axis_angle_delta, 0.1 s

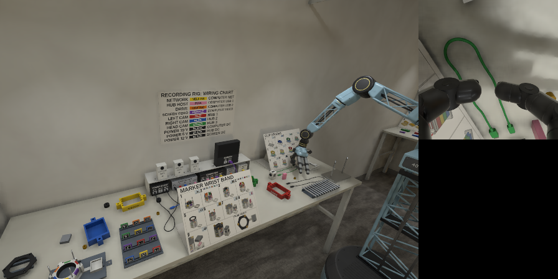R 193 -693 841, 17 0 -99, 33 94 6, 15, tips 0 -20 158, 30 125 157, 0 18 160, -30 125 157. Base. Camera 1479 234 1636, -43 -81 -39, -89 45 5

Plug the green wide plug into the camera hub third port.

position: -0.1 -0.1 -2.0; rotation: -1.00 0.08 0.02 0.3; thumb: 0.0 0.0 0.0; index: 0.0 -0.1 0.1; middle: 0.0 0.0 0.0
base: 0.0 0.0 0.0
